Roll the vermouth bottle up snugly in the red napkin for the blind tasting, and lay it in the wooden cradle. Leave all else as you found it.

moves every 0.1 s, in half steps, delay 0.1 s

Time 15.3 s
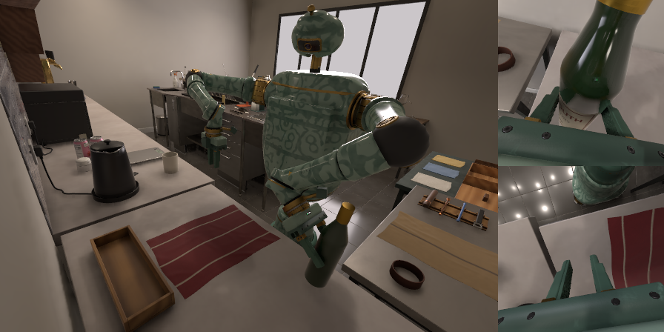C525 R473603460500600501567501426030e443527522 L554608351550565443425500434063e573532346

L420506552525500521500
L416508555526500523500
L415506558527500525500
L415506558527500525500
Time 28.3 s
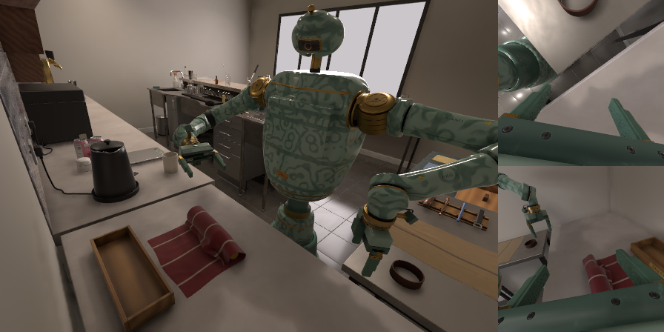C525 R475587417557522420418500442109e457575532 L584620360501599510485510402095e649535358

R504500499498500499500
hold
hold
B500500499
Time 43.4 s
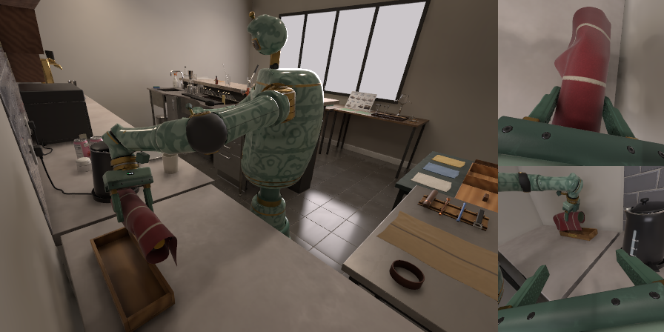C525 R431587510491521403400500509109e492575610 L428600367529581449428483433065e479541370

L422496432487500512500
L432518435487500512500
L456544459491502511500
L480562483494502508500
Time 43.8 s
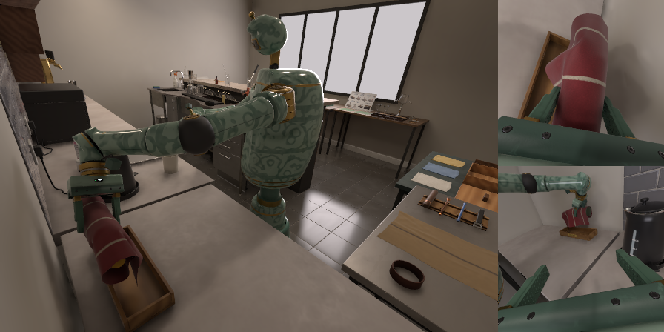C525 R431588510491521403400500509109e492575610 L414605354523578442430472434065e473547377

L494568495497502505500
L500562500
L502536501499500502500
hold
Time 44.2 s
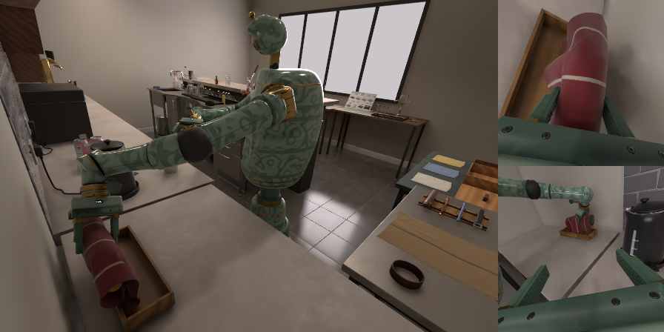C525 R431588510491521403400500509109e492575610 L413618353521578441430469435065e471553381

hold
hold
hold
hold
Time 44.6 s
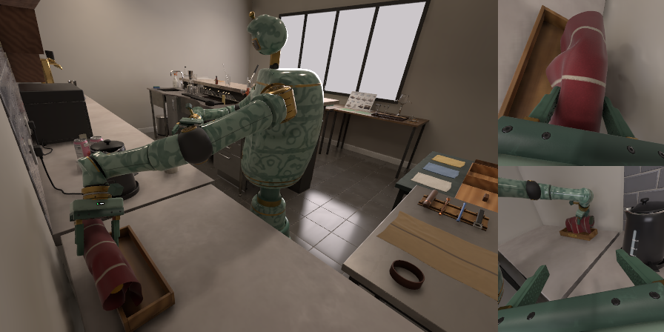C525 R431588510491521403400500509109e492575610 L414618353521578441431469435065e471553380

hold
hold
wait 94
L504514505
L507530508502502499500e495508506
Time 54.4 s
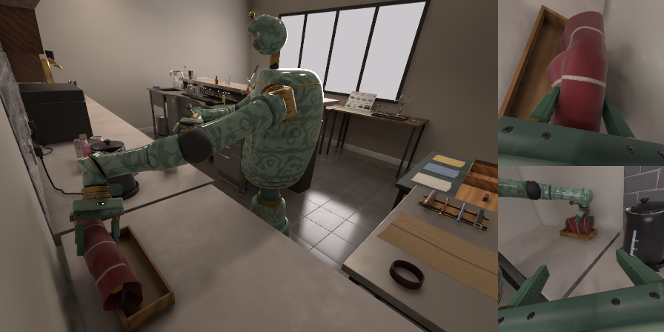C525 R431588510491521403400500509109e492575610 L414621354521578441430469435065e471554381

L515530514505502494500
L522518518506500492500
L526514523508500491500
L527510525511500488500
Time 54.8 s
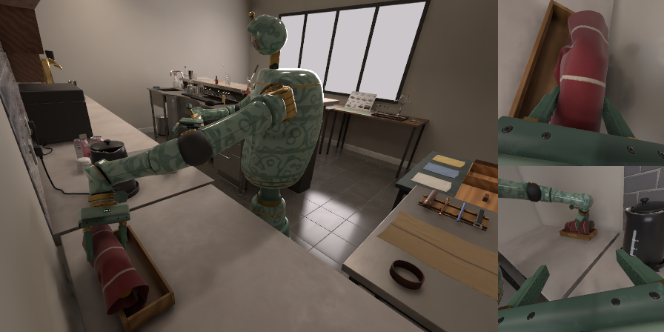C525 R431588510492521403400500509109e492575610 L418626358525580446428477434065e472555381

L524508524516500483500
L521506521515500481500
L512510513510500486500
L506514505505500494500
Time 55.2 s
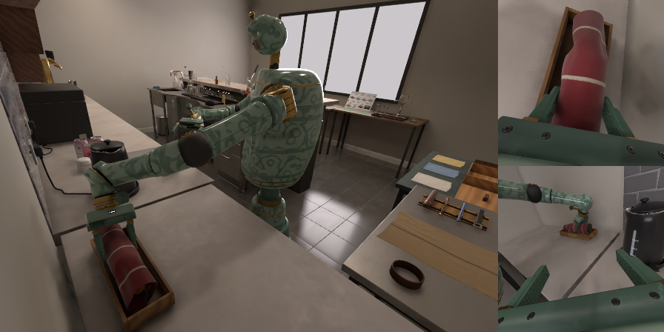C525 R431588510491521403400500509109e492575610 L422629361534582454427492432065e471557383

L501516502501500498500
L501518502501500498500
L501518502
L501524502
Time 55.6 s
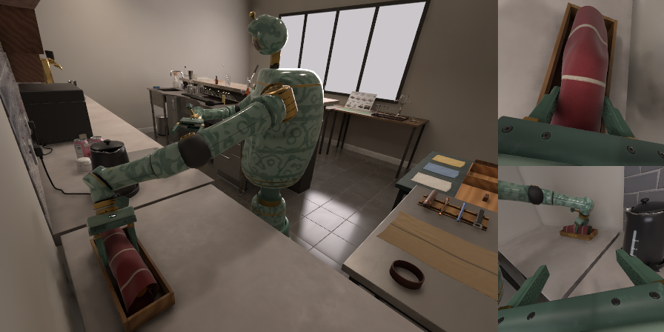C525 R432587511491521403400500509109e492575610 L422631361534581452427491432065e470559386

L501526502507500496500
hold
hold
hold
hold
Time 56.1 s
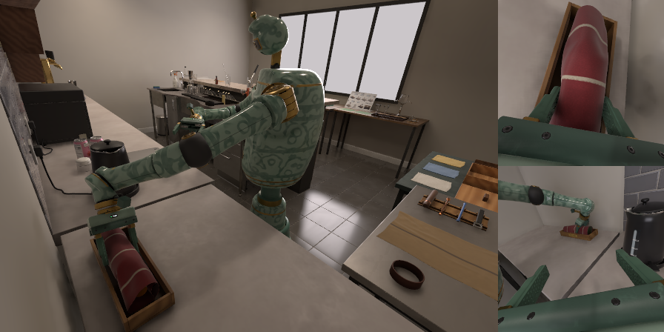C525 R432587511491520402400500509109e492575610 L422632361534581451428489432065e469560386

hold
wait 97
L502522501
L501510502
L501498502
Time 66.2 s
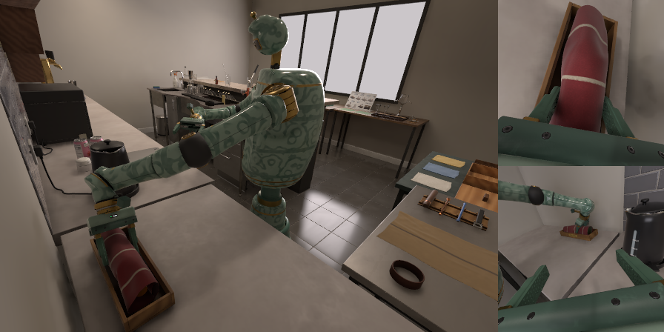C525 R432587511491521403400500509109e492575610 L422631361534581452428490431065e469559386

L504494505
L506494506
L506496506
L504500505
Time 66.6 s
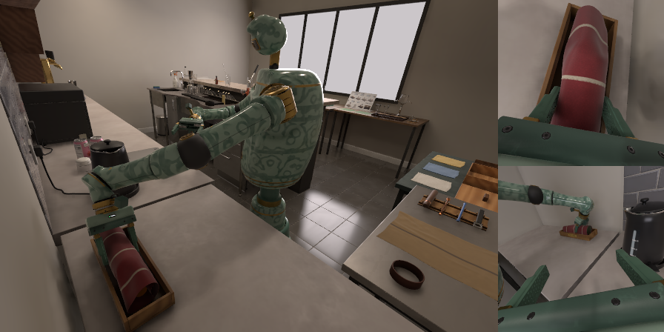C525 R431587510491521403400500509109e492575610 L422631362535582455427494432065e470559384

L503506503
L503514503
L503520503
L503524503
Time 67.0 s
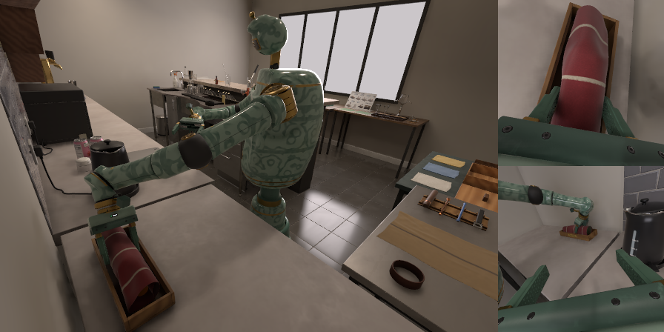C525 R431587511491521403400500509109e492575610 L422631362534581453427491432065e470559385

L503526503
hold
hold
L505524503512502492500
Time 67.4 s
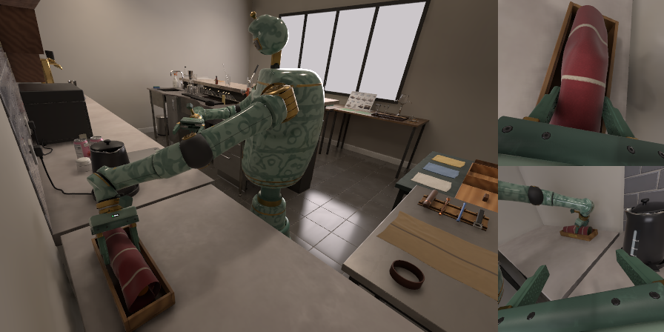C525 R432587511491521402400500509109e492575610 L422632362534581451428489432065e470559385

hold
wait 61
L503508503
L503494503
L503486503
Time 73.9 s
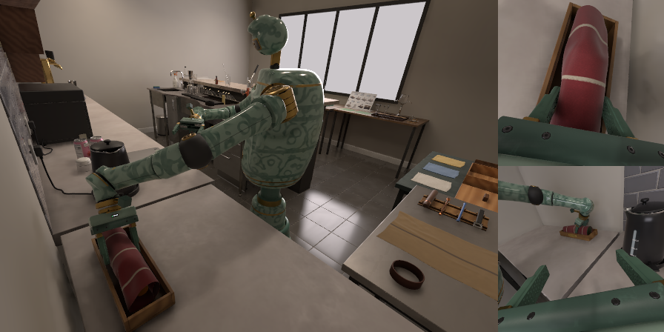C525 R431588510491521403400500509109e492575610 L422631362535582454427494432065e470559384

L503480503
L506480505
L506488505
L505498503
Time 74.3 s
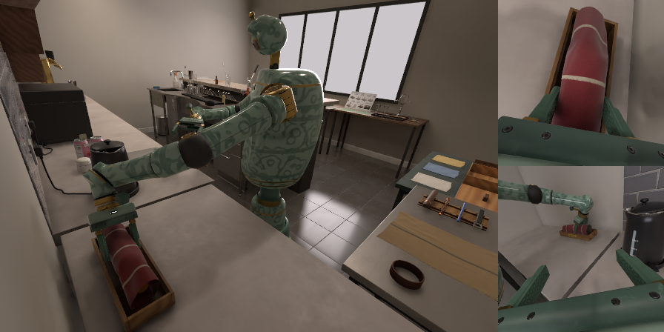C525 R431587510491521403400500509109e492575610 L423629363536582455427495432065e471557382

L502502501
L503508503
L501510504
L501512502
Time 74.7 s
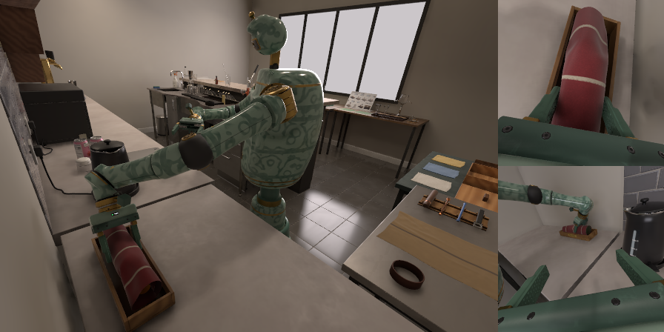C525 R431587510491521403400500509109e492575610 L424631363536582455427495432065e471559383

L500514500
L500514500
L501510502
L501506502
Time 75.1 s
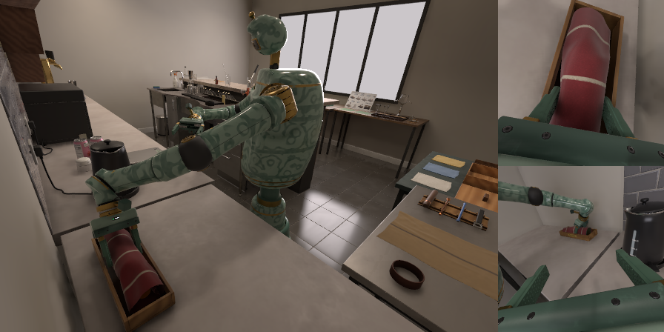C525 R431587510491521403400500509109e492575610 L424634363536582455427495432065e471560385

hold
hold
hold
L502506501
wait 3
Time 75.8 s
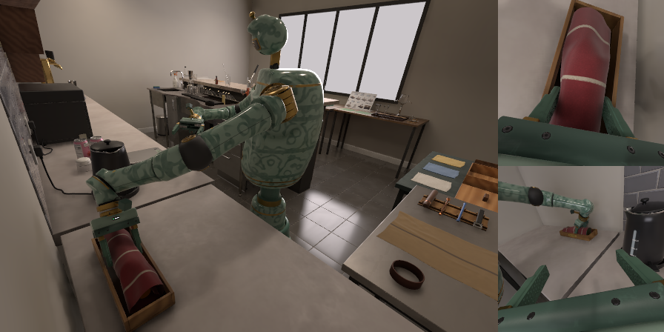C525 R431587510491521403400500509109e492575610 L423634363536582455427494432065e471560385

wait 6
L502504499502500499510
L499500498502500499507
L499496498
L500490500
L502476501
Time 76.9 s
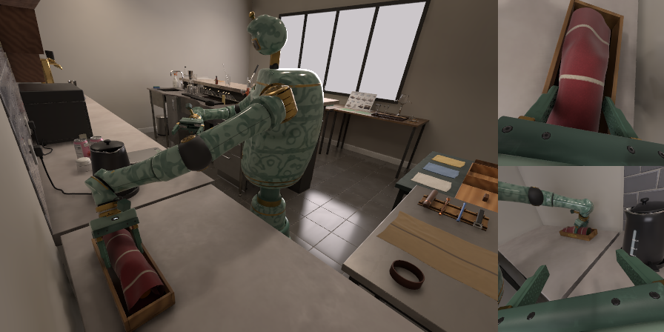C525 R431588510491521403400500509109e492575610 L423633363536582455427495432072e471560385

L502458501
L500434500
L502414499501498502509e510450465
L515410508504498505500e524444455
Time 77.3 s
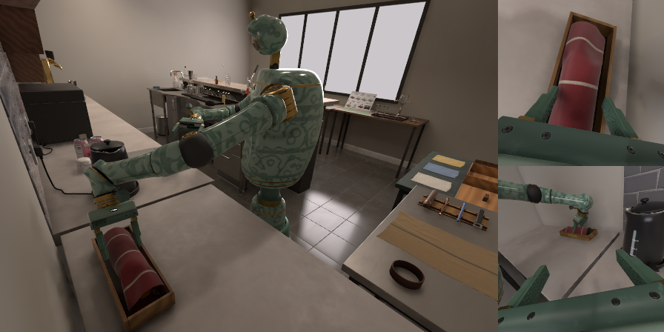C525 R431588510492521403400500509109e492575610 L423620363535582455427494432073e473552379

L528414516509500508524
L546424526516500512500
L558436532522498516512
L558446532522498516500
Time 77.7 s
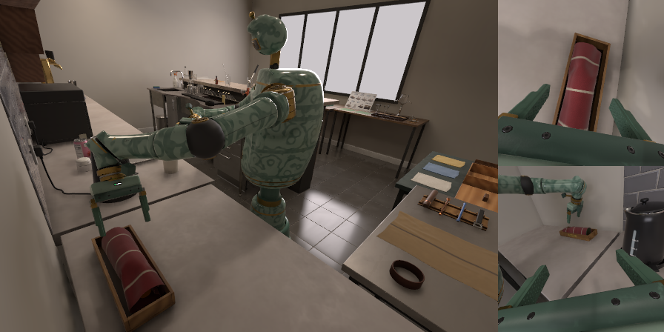C525 R431588510492521403400500509109e492575610 L430605367528588462427494432109e486542366

L549456529519500513500
L529476518512500507500
L511492507
hold
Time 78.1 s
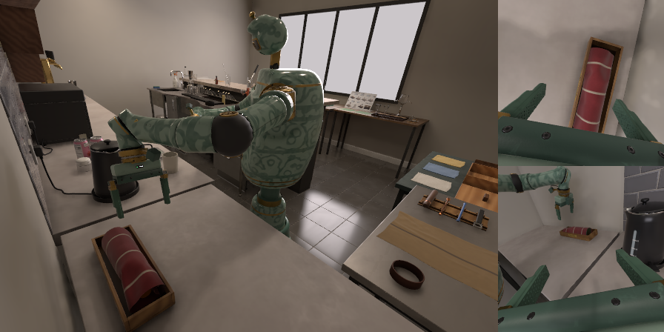C525 R431587510492521403400500509109e492575610 L439597372519594472427495432109e495539360

hold
hold
hold
hold
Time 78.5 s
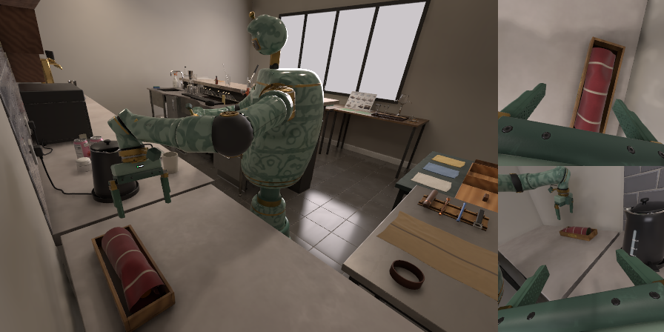C525 R431587510492521403400500509109e492575610 L439597372520594472427495431109e495539361

hold
L500500500
hold
hold
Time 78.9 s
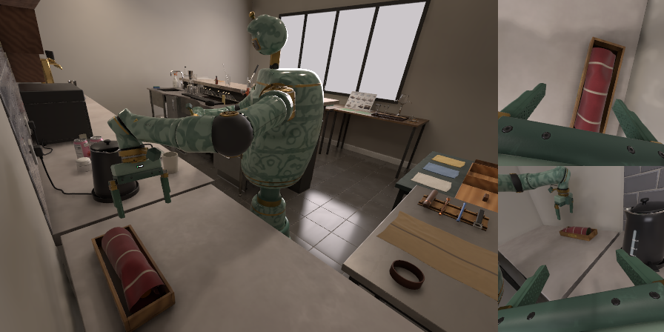C525 R431588510491521403400500509109e492575610 L439597372520594472427495431109e495539361

hold
hold
hold
hold
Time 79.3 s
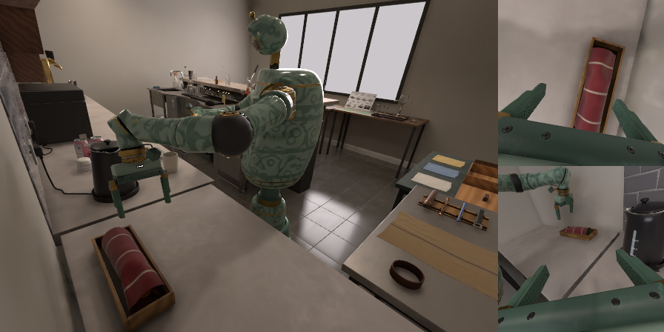C525 R431587510491521403400500509109e492575610 L439597372520594472427495431109e495539361

done
